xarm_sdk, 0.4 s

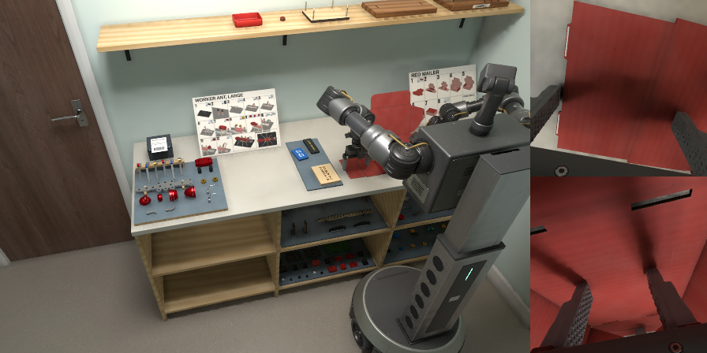R 481 -107 818, 2 57 -82, -100 3 0, 55. L 484 169 820, -1 -4 -100, -2 -100 4, 110. Base. Camera -801 983 2037, 72 -20 -66, -27 -96 0
right.set_servo_cartesian([481.4, -106.7, 818.3, -179.8, 35.0, -91.3])
right.set_gripper_position(422)
left.set_servo_cartesian([483.8, 169.3, 820.1, 177.6, 0.3, -1.3])
left.set_gripper_position(850)
base.move(0.0, 0.0, 0.0)

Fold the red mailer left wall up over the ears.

right.set_servo_cartesian([480.8, -106.0, 802.1, -180.0, 34.6, -91.4])
right.set_gripper_position(424)
left.set_servo_cartesian([485.2, 169.7, 818.5, 177.6, 0.4, -1.3])
